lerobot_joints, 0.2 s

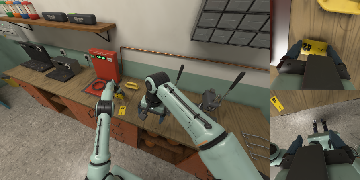R joints -50 21 0 77 -16 94 50, 292 56 313, 0 0 -100, 0 -100 0, 94. L joints 8 49 -33 52 27 49 -41, 595 431 42, 42 -1 -91, -3 -100 0, 89. Torso joints 336. Camera 31 31 746, 66 27 -70, 38 -93 0
{"right_j1.pos": -50.3, "right_j2.pos": 21.3, "right_j3.pos": 0.0, "right_j4.pos": 76.9, "right_j5.pos": -16.2, "right_j6.pos": 94.5, "right_j7.pos": 50.0, "right_grip.pos": 100, "left_j1.pos": 7.9, "left_j2.pos": 49.4, "left_j3.pos": -32.8, "left_j4.pos": 52.0, "left_j5.pos": 26.5, "left_j6.pos": 49.4, "left_j7.pos": -41.1, "left_grip.pos": 94, "t1.pos": 335.9}

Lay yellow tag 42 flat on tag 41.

{"right_j1.pos": -50.4, "right_j2.pos": 21.3, "right_j3.pos": 0.0, "right_j4.pos": 76.8, "right_j5.pos": -16.2, "right_j6.pos": 94.5, "right_j7.pos": 50.0, "right_grip.pos": 100, "left_j1.pos": 7.4, "left_j2.pos": 51.3, "left_j3.pos": -34.7, "left_j4.pos": 52.7, "left_j5.pos": 29.6, "left_j6.pos": 47.5, "left_j7.pos": -42.2, "left_grip.pos": 80, "t1.pos": 335.6}
